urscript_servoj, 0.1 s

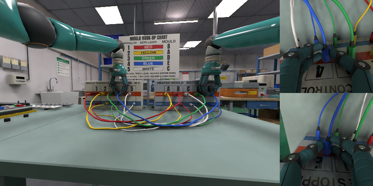R joints 113 60 -62 56 85 -99 -76, 674 -314 105, 9 0 -100, -13 99 -1, 12, tips 0 -13 146, 12 15 147, -12 16 148. L joints 120 43 -67 51 87 -97 -66, 684 152 104, 9 0 -100, 18 98 2, 12, tips 0 15 145, 12 -14 147, -12 -15 147. Torso joints 356. Base. Camera 182 6 126, 100 6 -5, 6 -100 0
servoj([1.9767, 1.0479, -1.0801, 0.9729, 1.4912, -1.7238, -1.3345]) # right
rq_move(232) # right
set_thumb([0.000, -0.013, 0.146]) # right
set_index([0.012, 0.015, 0.147]) # right
set_middle([-0.012, 0.016, 0.148]) # right
servoj([2.0995, 0.7496, -1.1761, 0.8935, 1.5116, -1.6950, -1.1493]) # left
rq_move(231) # left
set_thumb([0.000, 0.015, 0.145]) # left
set_index([0.012, -0.014, 0.147]) # left
set_middle([-0.012, -0.015, 0.147]) # left
set_torso([0.356])
set_base([0.000, 0.000, 0.0000])

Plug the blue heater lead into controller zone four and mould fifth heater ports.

servoj([1.9770, 1.0454, -1.0810, 0.9672, 1.4901, -1.7234, -1.3370]) # right
rq_move(225) # right
set_thumb([0.000, -0.016, 0.146]) # right
set_index([0.012, 0.017, 0.147]) # right
set_middle([-0.012, 0.018, 0.148]) # right
servoj([2.0994, 0.7475, -1.1770, 0.8892, 1.5104, -1.6935, -1.1520]) # left
rq_move(224) # left
set_thumb([0.000, 0.017, 0.145]) # left
set_index([0.012, -0.016, 0.147]) # left
set_middle([-0.012, -0.017, 0.147]) # left
set_base([0.000, 0.000, 0.0001])
